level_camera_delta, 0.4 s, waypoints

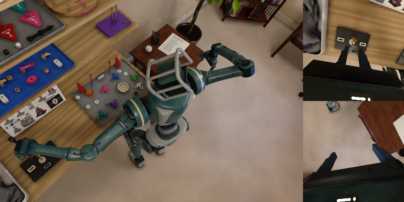R 616 1327 1022, 0 100 0, -40 0 92, 110. L -482 1315 318, -16 98 14, 67 0 75, 30. Base. Camera 1553, 13 88 46, 99 -15 0

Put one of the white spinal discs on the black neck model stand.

R500500500 L500507500500500500471 B500499500
